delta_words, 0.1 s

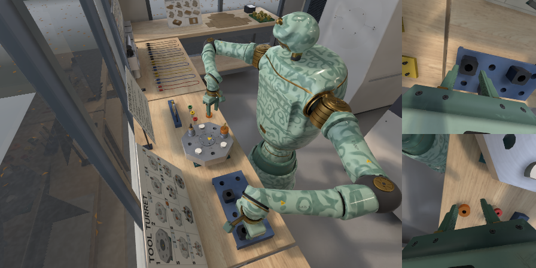R 47 734 875, 0 100 -1, -70 -1 -71, 52. L 136 719 230, 0 100 0, -28 0 96, 48. Base. Camera 1621, -2 73 69, 100 3 0

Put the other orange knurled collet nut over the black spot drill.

R left 12 down 23 away 41 ccw 16 tipleft 1 L right 0 B500500500
